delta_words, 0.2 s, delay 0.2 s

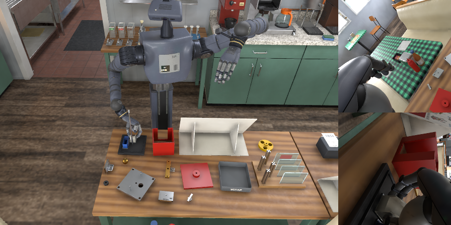R -211 1176 1140, -1 81 -58, 100 0 -1, 27, tips 15 25 124, 23 68 125, 6 67 125, -10 43 56, -22 42 51. L 248 643 1010, -9 98 -15, 50 18 85, 96, tips 15 12 123, 21 -106 124, 4 -106 125, -13 -107 122, -28 -104 102. Base. Camera 2000, 1 65 76, 100 -1 0

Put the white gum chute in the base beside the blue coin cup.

R down 4 near 3 tipaway 0 open 2t500498500i500501500m500501500r500500500l500500500 L near 1 B500500500
